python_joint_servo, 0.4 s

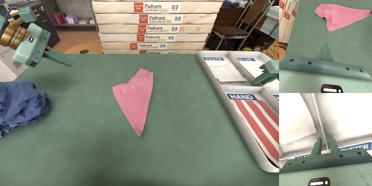R joints 105 69 -86 71 114 -91 33, 605 -544 853, 25 -2 -97, -7 -100 0, 26. L joints 90 62 -51 103 132 -94 -29, 571 253 979, 28 -57 -77, -94 0 -34, 0. Torso joints 176. Base. Head 0 48. Camera 222 0 1206, 67 0 -74, 0 -100 0
right.servo_j([1.824, 1.198, -1.509, 1.235, 1.996, -1.594, 0.581])
right.gripper.move(0.026)
left.servo_j([1.564, 1.089, -0.899, 1.796, 2.309, -1.639, -0.505])
left.gripper.move(0.000)
torso.move(0.176)
base.move(0.000, 0.000, 0.000)
head.move(0.001, 0.836)

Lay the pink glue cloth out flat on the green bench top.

right.servo_j([1.902, 1.214, -1.481, 1.257, 2.050, -1.732, 0.641])
head.move(0.000, 0.836)
